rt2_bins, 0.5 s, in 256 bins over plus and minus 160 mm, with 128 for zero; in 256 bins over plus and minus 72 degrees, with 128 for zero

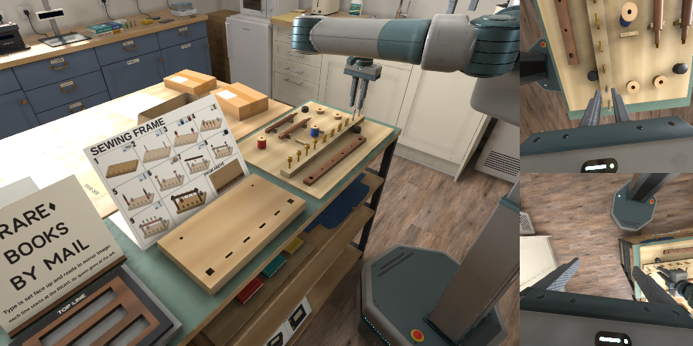R 438 -280 430, 0 0 -100, 0 100 0, 128. L 536 76 108, 0 0 -100, 96 29 0, 24. Base. Camera -259 1015 679, 67 -41 -62, -53 -85 -2

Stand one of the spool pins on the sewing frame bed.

0 128 128 128 128 128 128 0 128 128 104 128 128 128 208 128 128 128
